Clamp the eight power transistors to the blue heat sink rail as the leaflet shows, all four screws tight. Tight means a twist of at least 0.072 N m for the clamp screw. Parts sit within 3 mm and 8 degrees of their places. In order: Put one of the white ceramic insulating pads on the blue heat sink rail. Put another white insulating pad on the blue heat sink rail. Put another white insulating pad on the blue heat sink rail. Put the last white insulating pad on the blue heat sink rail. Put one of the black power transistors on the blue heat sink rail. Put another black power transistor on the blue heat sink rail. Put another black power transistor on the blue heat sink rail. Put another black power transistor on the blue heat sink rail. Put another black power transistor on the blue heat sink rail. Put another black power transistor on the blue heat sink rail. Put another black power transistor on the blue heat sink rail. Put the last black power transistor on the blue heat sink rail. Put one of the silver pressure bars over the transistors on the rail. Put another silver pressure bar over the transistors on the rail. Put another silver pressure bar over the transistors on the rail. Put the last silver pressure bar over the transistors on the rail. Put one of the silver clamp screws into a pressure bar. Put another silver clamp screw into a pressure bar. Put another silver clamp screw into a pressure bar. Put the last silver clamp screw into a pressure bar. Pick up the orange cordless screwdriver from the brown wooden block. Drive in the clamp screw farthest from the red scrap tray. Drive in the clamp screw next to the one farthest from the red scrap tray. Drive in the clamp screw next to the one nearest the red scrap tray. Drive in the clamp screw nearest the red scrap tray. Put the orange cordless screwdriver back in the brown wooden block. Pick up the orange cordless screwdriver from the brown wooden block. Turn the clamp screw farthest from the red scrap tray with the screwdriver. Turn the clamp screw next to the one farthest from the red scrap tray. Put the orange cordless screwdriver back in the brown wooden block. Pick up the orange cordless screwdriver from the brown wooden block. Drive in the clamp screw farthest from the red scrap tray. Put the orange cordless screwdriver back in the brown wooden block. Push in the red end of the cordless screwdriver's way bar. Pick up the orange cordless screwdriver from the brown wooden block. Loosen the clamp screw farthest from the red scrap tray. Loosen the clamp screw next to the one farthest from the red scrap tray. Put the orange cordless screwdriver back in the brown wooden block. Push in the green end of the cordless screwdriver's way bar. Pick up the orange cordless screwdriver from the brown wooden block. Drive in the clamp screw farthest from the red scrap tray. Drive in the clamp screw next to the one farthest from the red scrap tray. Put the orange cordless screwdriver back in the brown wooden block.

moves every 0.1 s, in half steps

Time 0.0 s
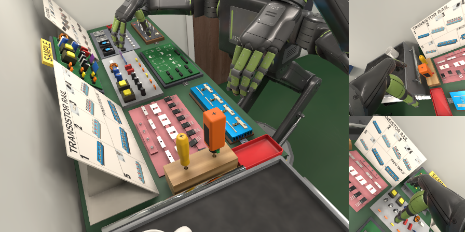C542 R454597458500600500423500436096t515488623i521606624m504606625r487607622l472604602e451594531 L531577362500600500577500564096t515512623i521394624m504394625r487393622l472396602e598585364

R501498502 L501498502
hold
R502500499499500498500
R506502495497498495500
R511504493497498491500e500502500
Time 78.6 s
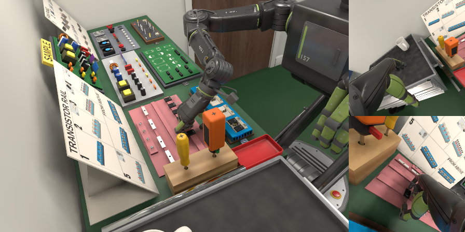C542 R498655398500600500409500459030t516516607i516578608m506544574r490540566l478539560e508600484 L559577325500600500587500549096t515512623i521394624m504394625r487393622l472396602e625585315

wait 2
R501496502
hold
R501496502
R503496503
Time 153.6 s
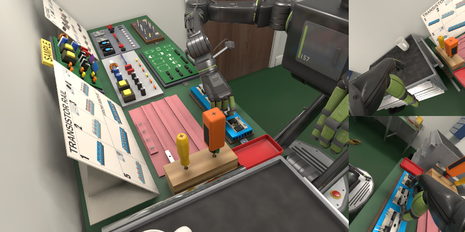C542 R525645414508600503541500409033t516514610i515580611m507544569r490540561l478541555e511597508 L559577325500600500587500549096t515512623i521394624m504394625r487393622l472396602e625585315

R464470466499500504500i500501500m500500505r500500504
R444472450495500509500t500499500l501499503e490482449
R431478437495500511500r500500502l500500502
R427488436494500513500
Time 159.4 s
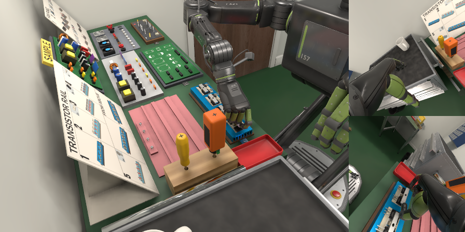C542 R532646397492600497542501409029t517517607i516577608m507545565r490543557l479541552e509592493 L559577325500600500587500549096t515512623i521394624m504394625r487393622l472396602e626585315

R498508501
R499506502
R501504502
R505500506501500498500
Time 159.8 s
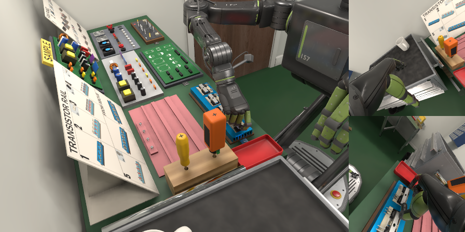C542 R532647398492600497542501409029t517517607i516577608m507545565r490543557l479541552e509593493 L559577325500600500587500549096t515512623i521394624m504394625r487393622l472396602e626585315

R505500506502500492500e501496498
R503500503506500487500e499502496
R499500502508500481500
R498500501508500481500
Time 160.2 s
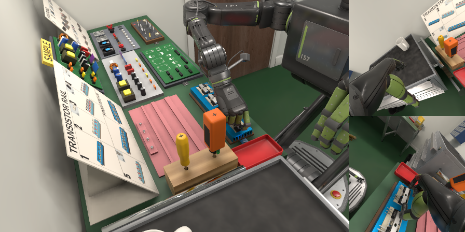C542 R532648398504600502542500409029t516517607i516578608m507545565r490543557l479541552e509594493 L559577325500600500587500549096t515512623i521394624m504394625r487393622l472396602e626585315

R498500499506500487500
hold
R499500502501500498500t499503499i501495498
hold
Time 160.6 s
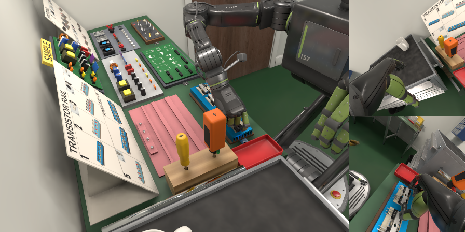C542 R532648398508600504542500409030t516517607i516578608m507545565r490543557l479541552e509596492 L559577325500600500587500549096t515512623i521394624m504394625r487393622l472396602e626585315

hold
R501498502
hold
Rt500502500i500498500
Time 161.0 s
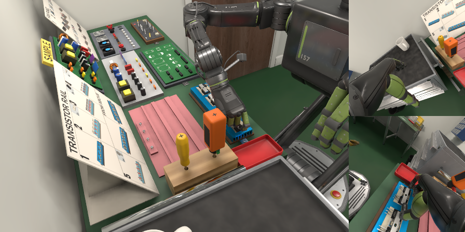C542 R532648398508600504542500409030t516517607i516578608m507545565r490543557l479541552e509596492 L559577325500600500587500549096t515512623i521394624m504394625r487393622l472396602e626585315

R499498502t501500500i500499500
Rt500498501i500502502
Rt499496503i499504505
Rt498496503i499503503m500499502r500499502l500500501
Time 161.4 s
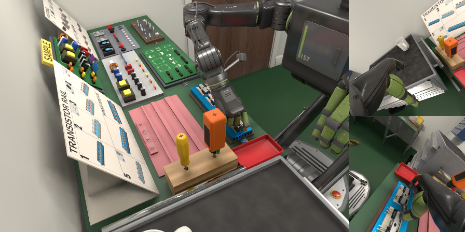C542 R532648398508600504542500409034t516514609i515581612m507545565r490543557l479541552e509596492 L559577325500600500587500549096t515512623i521394624m504394625r487393622l472396602e626585315

Rt499497502m500499505r500500503l500500503
Rt500499501m500499507r500500504l500499503
R501496502r500500504
R501492502m500500504l500500502
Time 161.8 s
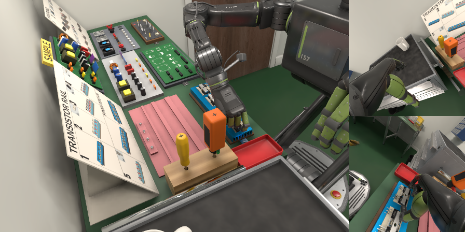C542 R532648398508600504542500409035t515512611i515581611m507544572r490542562l478540556e509596492 L559577325500600500587500549096t515512623i521394624m504394625r487393622l472396602e626585315

R502484501r500500502l500500502
R492476500r500500502
R474466496500502500500l500500502
R458466494500512500500r500499501
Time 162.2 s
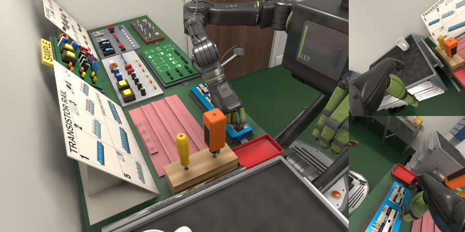C542 R528642397508600503540500409035t515512611i515581611m507544574r490542564l478540558e509594491 L559577325500600500587500549096t515512623i521394624m504394625r487393622l472396602e626585315

R453474490499526502500r500499501e502478501
R452484492501534502500e503474505
R452488494501536502500r500499501l501499501
R450490493499536502500
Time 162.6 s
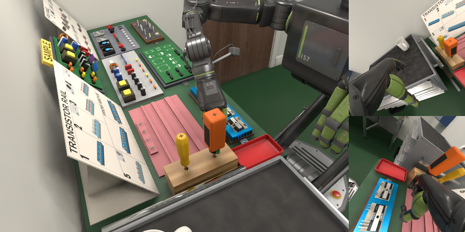C542 R517639395507600502516501401035t515512611i515581611m507544574r490541565l478539559e509590492 L559577325500600500587500549096t515512623i521394624m504394625r487393622l472396602e626585315

R451490489499536502500
R452494487501536502500
R450498487501536504500
R451498489501536504500
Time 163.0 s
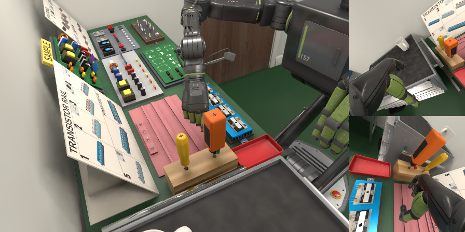C542 R506638392506600501489502401035t515512611i515581611m507544574r490540566l479539559e509587491 L559577325500600500587500549096t515512623i521394624m504394625r487393622l472396602e626585315

R452498492501536502500e503480490
R452496492499536504500e503478489
R452496494499538504500
R452500494501536502500
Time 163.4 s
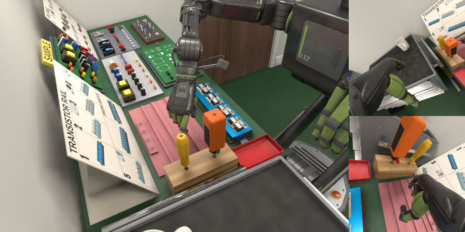C542 R495638390505600500461502408035t515512611i515581611m507544574r490540566l479539559e510583489 L559577325500600500587500549096t515512623i521394624m504394625r487393622l472396602e626585315

R450500491501536502500
R451502489501536504500
R452504487501536504500
R453506490501536502500
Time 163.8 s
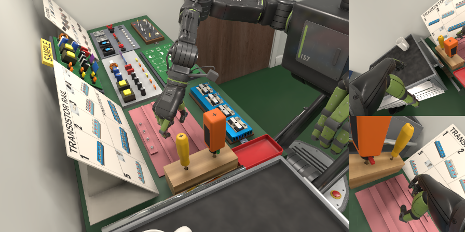C542 R484639387503600500438502422035t515512611i515581611m507544574r490540566l479539559e510582483 L559577325500600500587500549096t515512623i521394624m504394625r487393622l472396602e626585315

R452506492499536502500e504494466
R452506492499536504500
R453506488501536504500
R453512488501538502500
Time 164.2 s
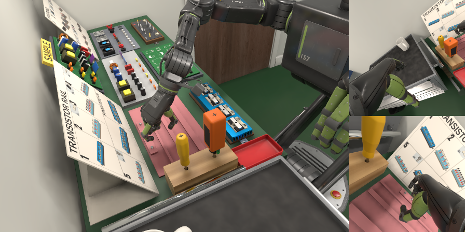C542 R473641384501600500419501442035t515512611i515581611m507544574r490540566l479539559e511582475 L559577325500600500587500549096t515512623i521394624m504394625r487393622l472396602e626585315

R455518491501538502500
R460526494501530502500
R467534498499518502500
R480528502499510502500
